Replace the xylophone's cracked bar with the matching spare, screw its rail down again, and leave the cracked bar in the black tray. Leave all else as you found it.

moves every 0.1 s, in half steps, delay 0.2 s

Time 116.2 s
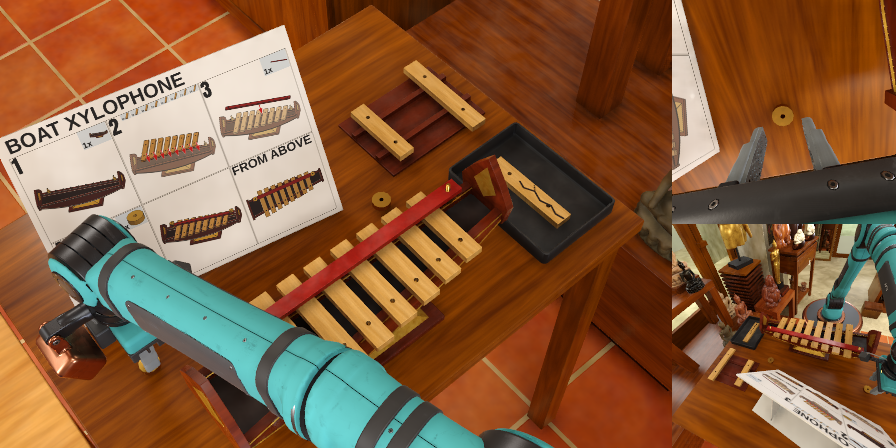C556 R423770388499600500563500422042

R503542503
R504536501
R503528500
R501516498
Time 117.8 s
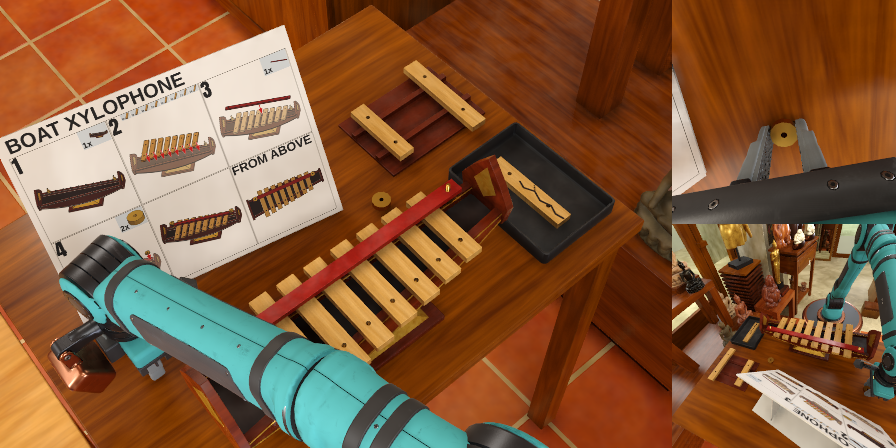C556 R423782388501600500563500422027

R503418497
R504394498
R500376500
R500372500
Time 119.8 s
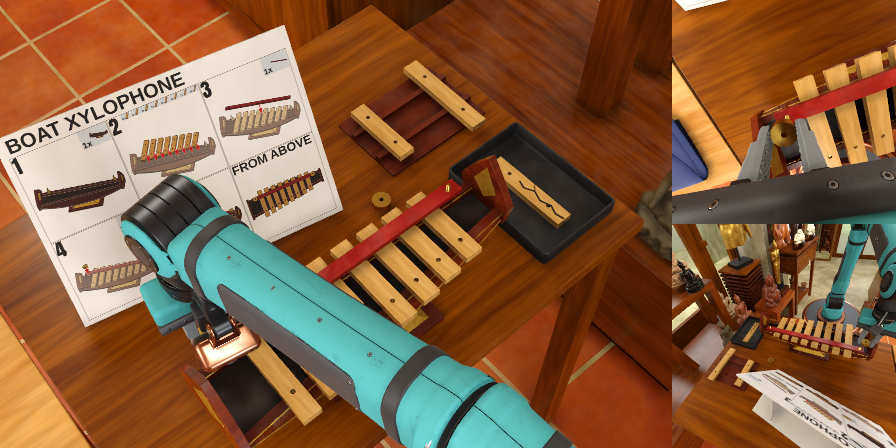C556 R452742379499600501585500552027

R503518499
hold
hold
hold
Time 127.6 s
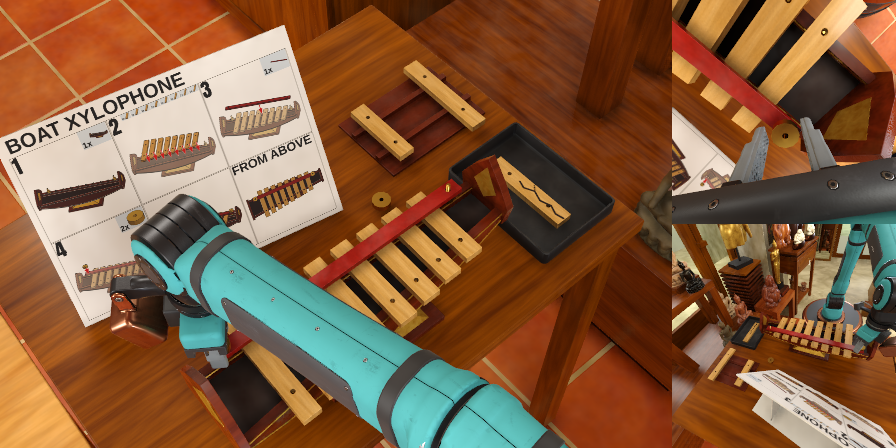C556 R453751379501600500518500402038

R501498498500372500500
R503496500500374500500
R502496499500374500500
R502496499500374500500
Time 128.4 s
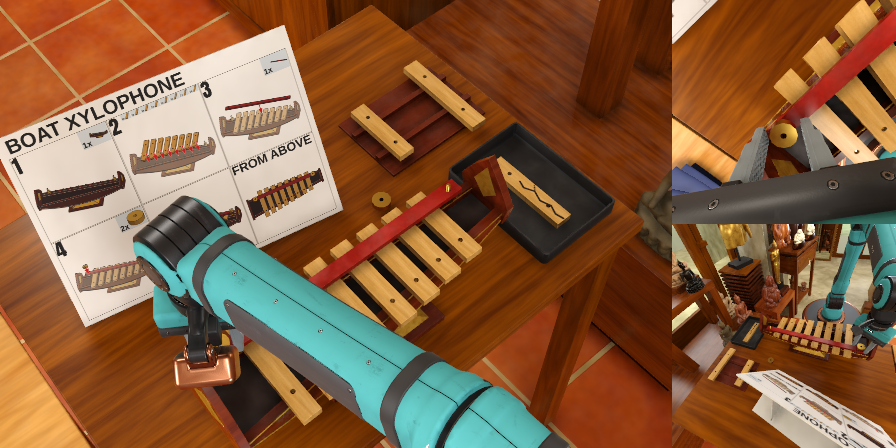C556 R453751379499600501598500519038

hold
hold
R504498499500518500500
R504498499500558500495
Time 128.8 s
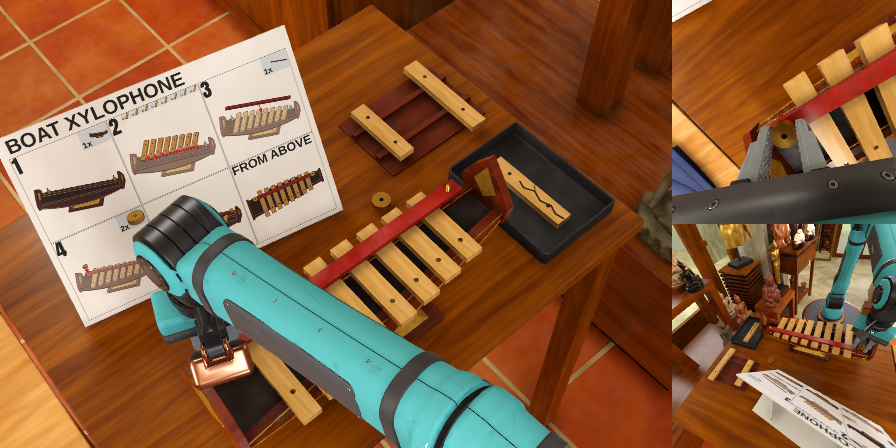C556 R453751380499600501595500532027

R504498499500598500500
R504496499500622500500
R504496498500628500500
R504496499500628500500
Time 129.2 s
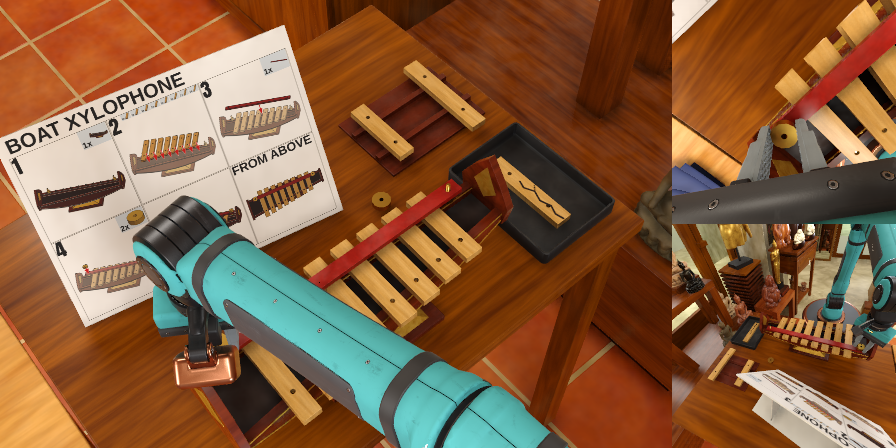C556 R453751380500600501600500503027

R504498499500628500500
R503498501500628500500
R503498500500628500500
R503498499500626500500
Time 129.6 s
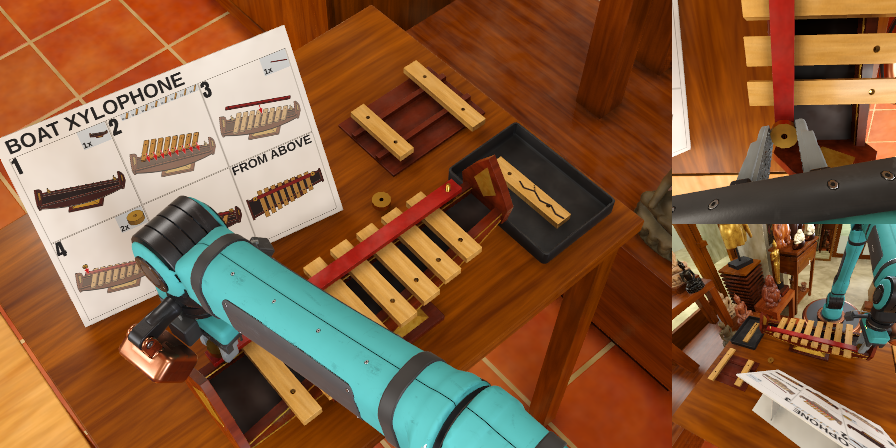C556 R453751379500600501571500430027

R502498501500626500500
R502498500500628500500
R500498500500628500500
R500498502500628500500
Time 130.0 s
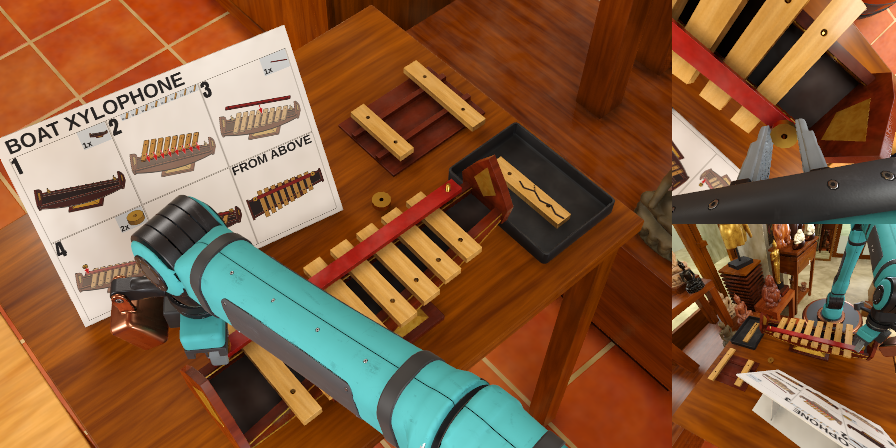C556 R453751379501600500498500400027

R501498502501626502500
R501498502503628500500
R502498504503628500500
R502498504503628499500
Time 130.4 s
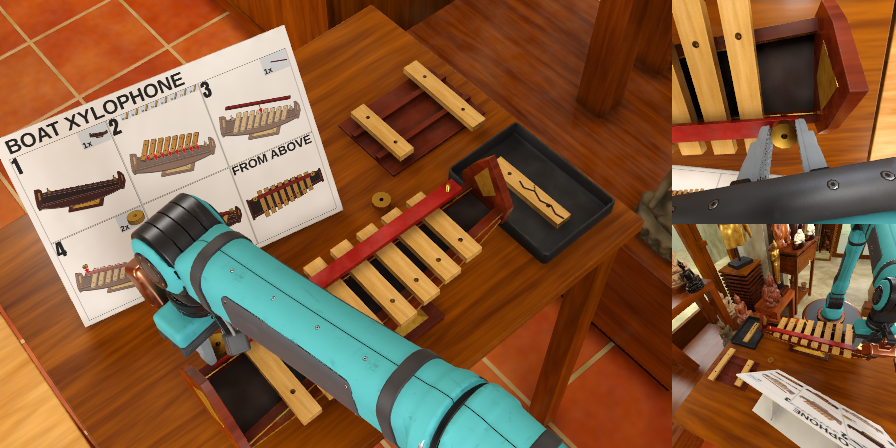C556 R453751379501600499427500432027

R503498503502626501500
R501498504502626500500
R502498504502628498500
R503498503501628498500
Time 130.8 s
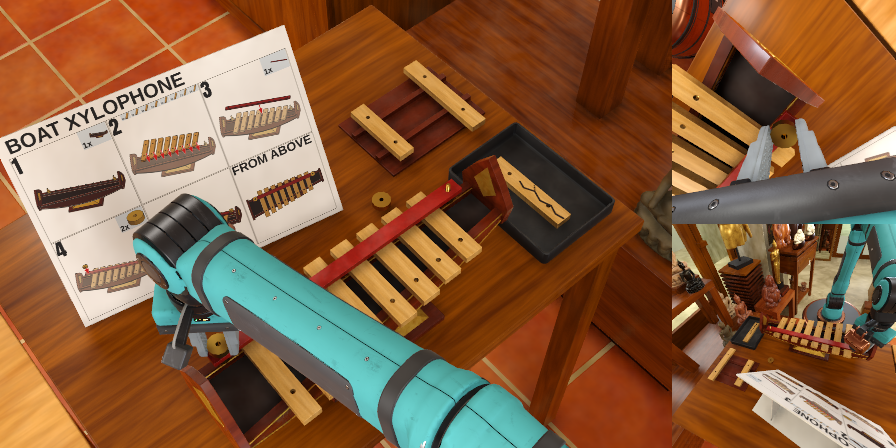C556 R453751379500600499400500506027

R504498503502628499500
R504498502500626500500
R505498504500626500500
R505498503500626500500
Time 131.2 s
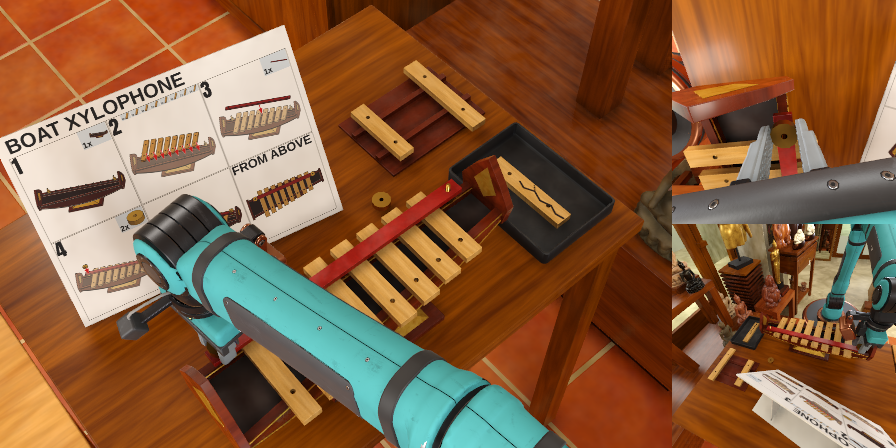C556 R453751379499600499435500576027

R505498504501628498500
R506498503500620498500
R504498502500584498500
R504498501500540500500
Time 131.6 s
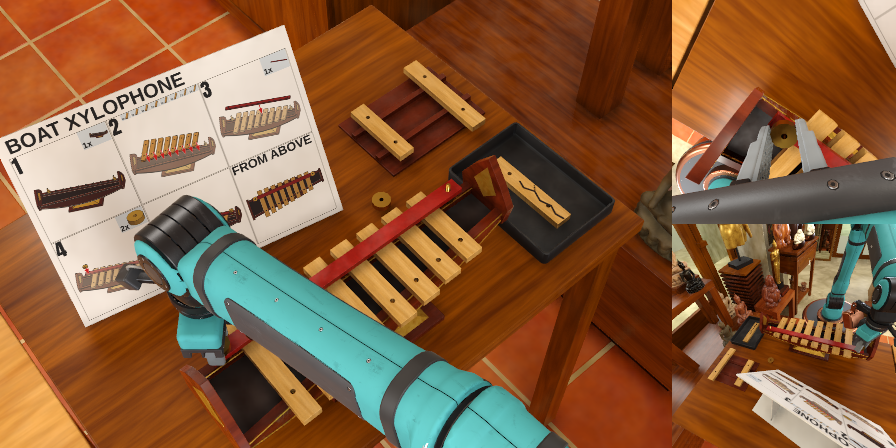C556 R453751379499600500510500599027

hold
hold
R505498502
R502498499500500500500
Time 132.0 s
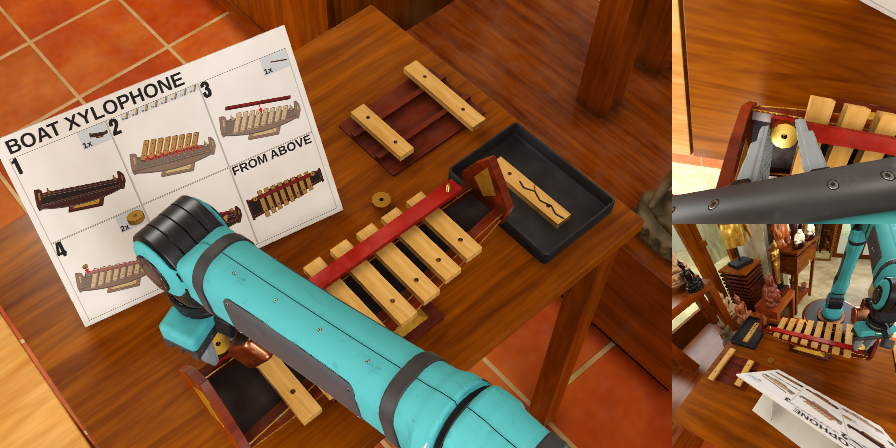C556 R453751379499600500546500589027

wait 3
R502498499500500500514
R503498501500500500511
hold
R504496498
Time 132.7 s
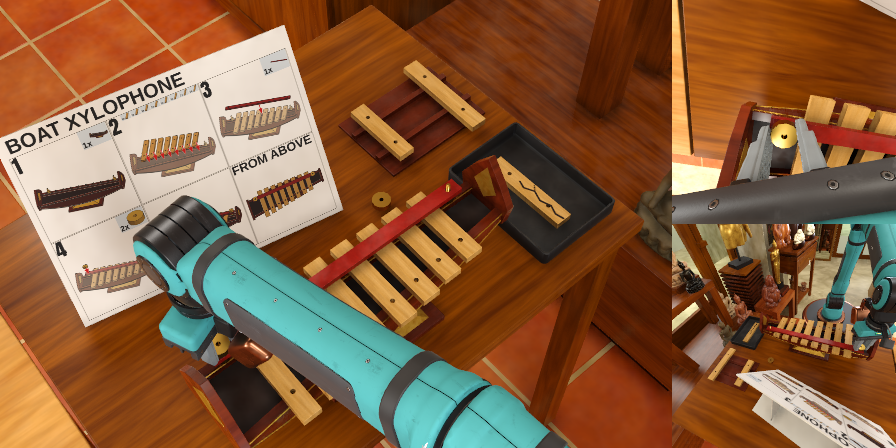C556 R453751379499600500546500589027

R504496498500496500500
R504496498500464500500
R504498500500422500500
R504498500500390500500
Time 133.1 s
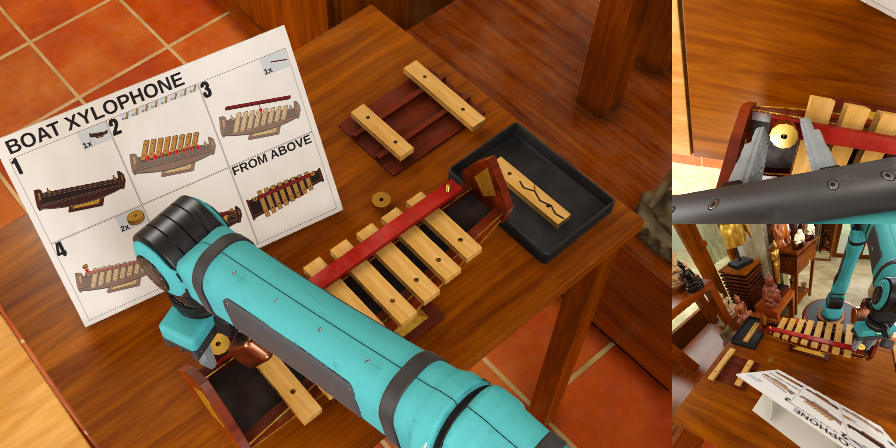C556 R453751379499600500545500589038

R504498499500378500500
R502496500500374500500
R502496498500374500500
R503498499500374500500
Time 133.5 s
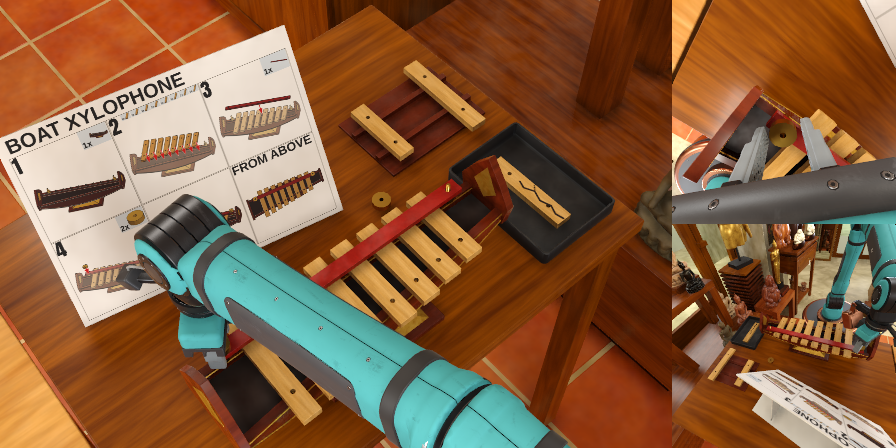C556 R453751380500600500489500599038

R503498499501374503500
R503498500500372503500
R504496499501372502500
R504496500500372500500
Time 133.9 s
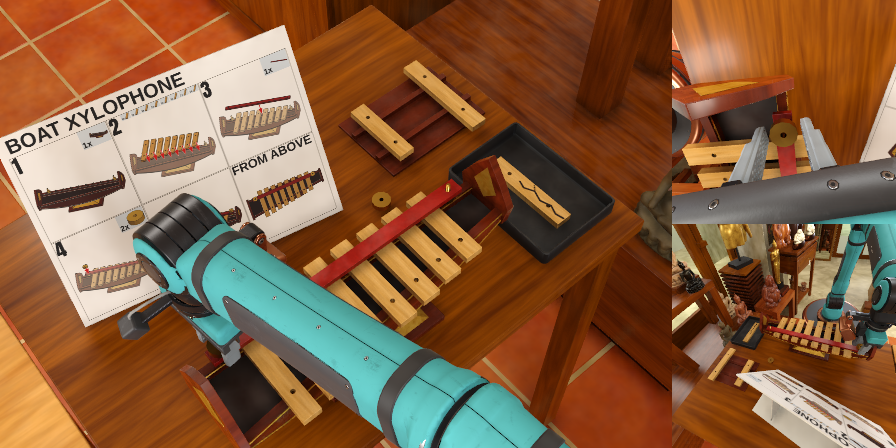C556 R453751379500600499421501561038

R504496499500374500500
R502498500500374500500
R502498498500374502500
R503498499499372502500
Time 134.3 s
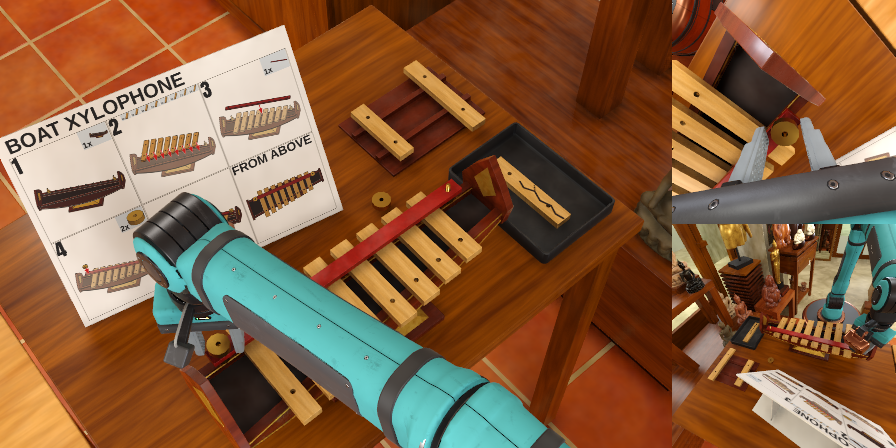C556 R453751379501600499401500485038

R503498499499374502500
R503498500501374501500
R503498500501374502500
R502496499501372502500
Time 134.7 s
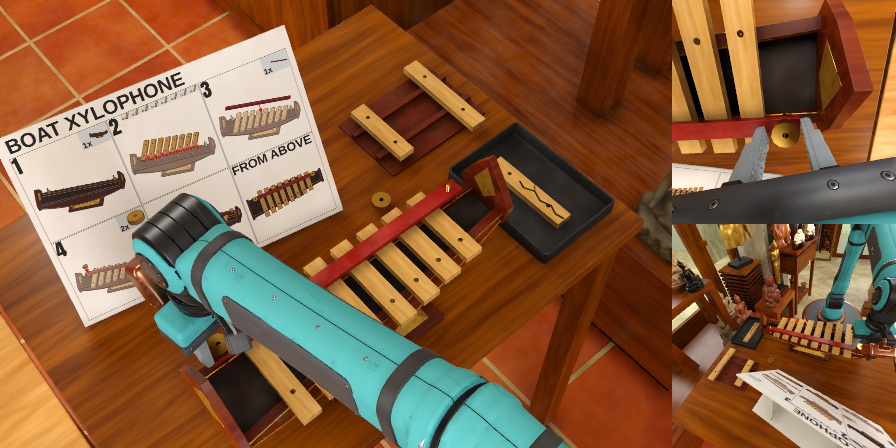C556 R453751379501600499435500424038

R502498500500372500500
R500498500500374500500
R502498498500374500500
R503496499500374500500
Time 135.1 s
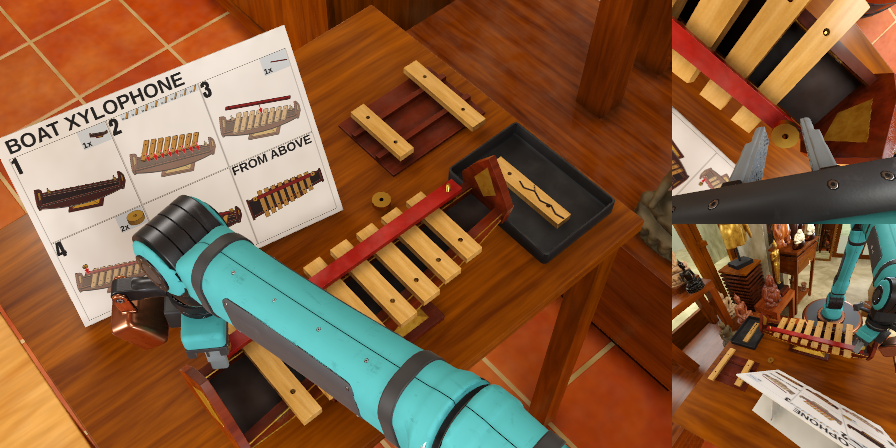C556 R453751379500600500519500402038

R504496498500372500500
R503496500500372500500
R502496499500374500500
R502496499500374500500
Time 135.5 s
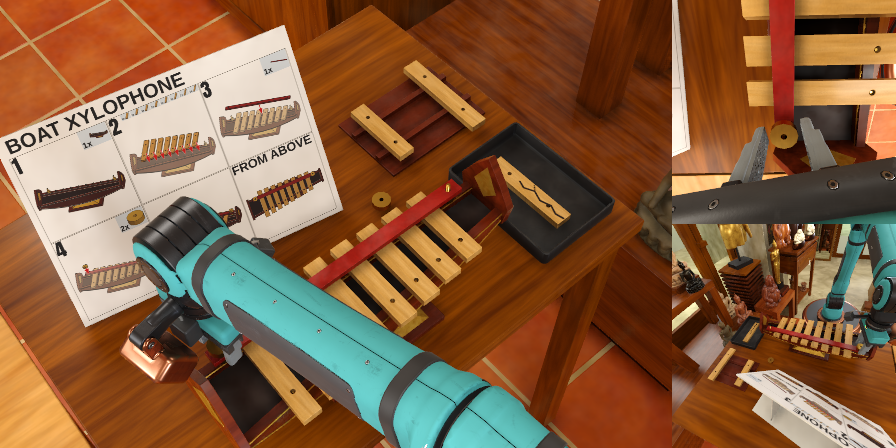C556 R454751379500600501584500446038

R502498500500394500500
R502498500500434500500
R502498500500474500485
hold
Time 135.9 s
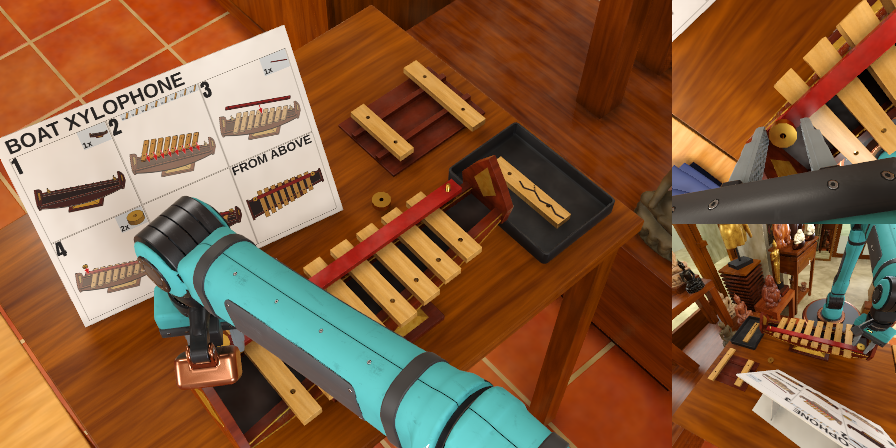C556 R454751379499600501598500520038

hold
hold
R504498499500522500495
R504498499500564500500
